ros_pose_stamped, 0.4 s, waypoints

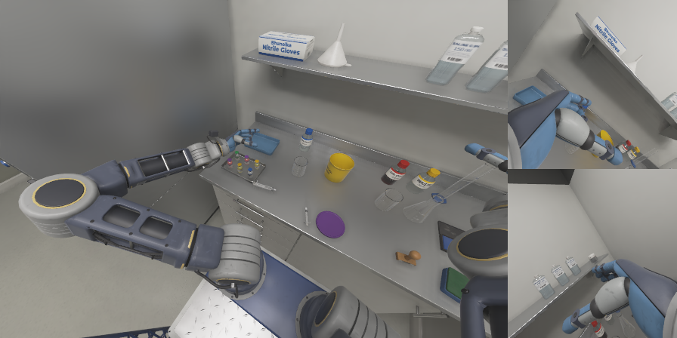R 500 -202 564, 94 32 -6, 33 -94 12, 81, tips 13 -10 103, 18 89 104, 3 90 105, -11 90 102. L 557 293 345, 44 -90 5, -89 -43 12, 61, tips 13 11 103, 13 -89 104, 5 -36 63, -9 -34 56. Camera 127 41 743, 56 34 -76, 52 -85 0
right_pose: {position: {x: 0.5000, y: -0.2022, z: 0.5641}, orientation: {x: -0.710, y: -0.163, z: -0.681, w: 0.071}}
right_gripper: {position: 0.0806}
right_thumb: {thumb_x: 0.0125, thumb_y: -0.0103, thumb_z: 0.1033}
right_index: {index_x: 0.0178, index_y: 0.0890, index_z: 0.1043}
right_middle: {middle_x: 0.0033, middle_y: 0.0895, middle_z: 0.1053}
right_ring: {ring_x: -0.0106, ring_y: 0.0899, ring_z: 0.1022}
left_pose: {position: {x: 0.5571, y: 0.2933, z: 0.3447}, orientation: {x: 0.607, y: -0.329, z: 0.591, w: 0.418}}
left_gripper: {position: 0.0606}
left_thumb: {thumb_x: 0.0127, thumb_y: 0.0106, thumb_z: 0.1032}
left_index: {index_x: 0.0129, index_y: -0.0888, index_z: 0.1039}
left_middle: {middle_x: 0.0050, middle_y: -0.0365, middle_z: 0.0629}
left_ring: {ring_x: -0.0086, ring_y: -0.0340, ring_z: 0.0559}

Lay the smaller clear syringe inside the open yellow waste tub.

right_pose: {position: {x: 0.4999, y: -0.2022, z: 0.5643}, orientation: {x: -0.710, y: -0.163, z: -0.681, w: 0.070}}
left_pose: {position: {x: 0.5592, y: 0.2856, z: 0.3416}, orientation: {x: 0.605, y: -0.348, z: 0.588, w: 0.409}}
left_gripper: {position: 0.0480}
left_thumb: {thumb_x: 0.0127, thumb_y: 0.0006, thumb_z: 0.1022}
left_index: {index_x: 0.0129, index_y: -0.0778, index_z: 0.1009}
left_middle: {middle_x: 0.0049, middle_y: -0.0362, middle_z: 0.0630}
left_ring: {ring_x: -0.0086, ring_y: -0.0342, ring_z: 0.0558}
